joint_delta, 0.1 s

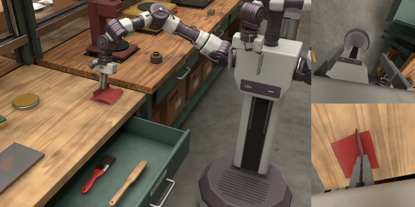R joints -18 121 -1 69 -62 35 -93, 433 -667 929, 25 -3 -97, 0 -100 3, 3. L joints 160 2 -101 100 -60 67 -160, 305 -56 1121, 0 0 -100, 0 -100 0, 104. Torso joints 559. Camera 1564 181 1757, -75 -38 -55, -45 89 0

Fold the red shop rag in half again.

R499484500513511481507498
